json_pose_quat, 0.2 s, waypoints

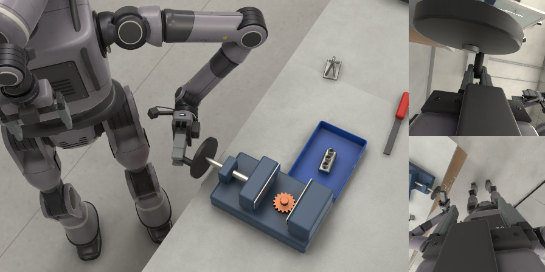R 340 37 444, 0 0 -100, 0 -100 0, 94. L 285 292 99, 94 -32 10, -8 8 99, 18. Camera 1112 306 1507, -53 4 -85, 21 97 -9
{"right": {"position": [0.340, 0.037, 0.444], "rotation": [0.000, -1.000, 0.000, 0.000], "gripper": 0.094}, "left": {"position": [0.285, 0.292, 0.099], "rotation": [0.611, 0.536, 0.405, 0.417], "gripper": 0.018}}

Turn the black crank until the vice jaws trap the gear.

{"right": {"position": [0.339, 0.037, 0.444]}, "left": {"position": [0.269, 0.308, 0.119], "rotation": [0.613, 0.535, 0.404, 0.419], "gripper": 0.016}}
